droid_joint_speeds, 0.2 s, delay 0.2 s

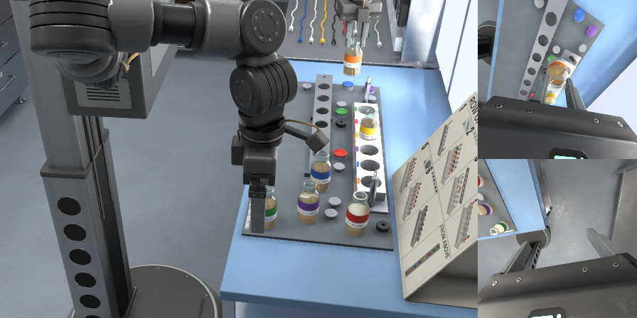R joints -18 125 18 117 -71 27 133, 395 -486 319, 0 0 -100, 0 -100 0, 110. L joints 113 32 -123 79 -73 23 56, 603 340 235, 0 0 -100, 98 19 0, 31. Torso joints 812. Base. Camera 435 -1213 915, -8 81 -58, 99 10 0

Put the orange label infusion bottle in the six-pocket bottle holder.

[0.01, 0.01, 0.01, 0.03, -0.01, 0.00, 0.03, 0.00, -0.01, 0.01, 0.00, -0.02, 0.01, 0.01, -0.02, 0.80, 0.000, 0.000, 0.000, -0.44]
